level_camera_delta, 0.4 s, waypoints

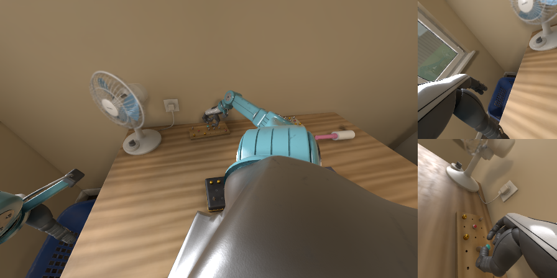R 10 497 681, -5 100 2, -87 -5 49, 10, tips 18 29 106, 17 65 108, 7 43 74. L -335 337 99, 0 100 0, 93 0 -38, 96, tips 15 12 123, 21 -106 124, 4 -106 125. Base. Head -68 42. Camera 562, 0 67 75, 100 0 0

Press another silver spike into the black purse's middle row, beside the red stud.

R496527520502511499501t500500500i500500500m500500500 L499500500500500500500 B500500500 E501500
